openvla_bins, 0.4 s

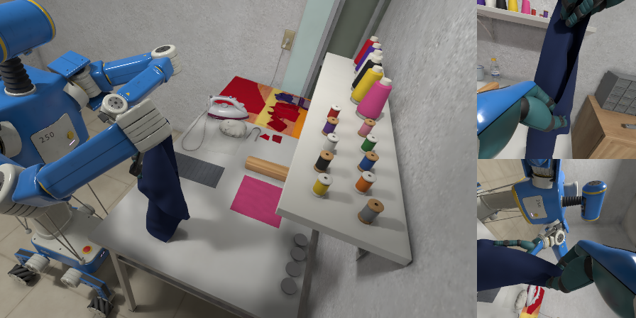R -204 -73 675, 24 15 96, -78 -55 28, 0, tips 14 34 126, 20 47 125, 4 47 126. L -280 44 787, -3 99 -14, -98 -5 -17, 0, tips 15 -37 126, 20 -50 126, 4 -47 125. Base. Camera 917, 16 -72 -68

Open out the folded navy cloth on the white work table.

121 134 122 114 160 173 0 128 128 128 128 128 128 128 128 128 123 117 132 136 133 133 1 128 128 128 128 128 128 128 128 128 128 128 128
